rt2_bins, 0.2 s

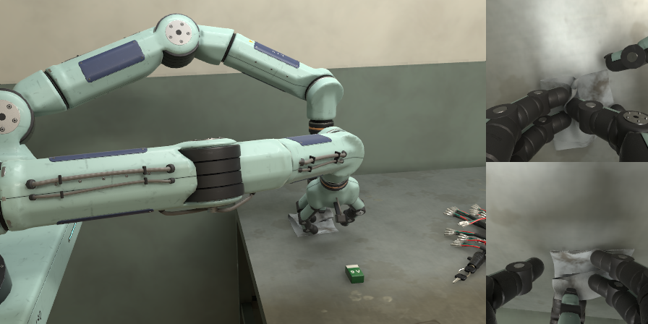R 750 240 33, 11 58 -81, -99 10 -6, 52, tips 0 -38 177, 15 36 179, -15 37 178. L 748 310 48, -1 -10 -99, -10 -99 10, 0, tips 0 10 175, 15 -7 177, -15 -6 177. Camera 424 -954 606, 10 94 -32, 99 -11 -3

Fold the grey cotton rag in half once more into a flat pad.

0 128 128 128 128 128 128 165 128 128 128 128 128 128 128 128 128 127 131 134 141 126 128 255 128 128 128 128 128 128 128 128 128
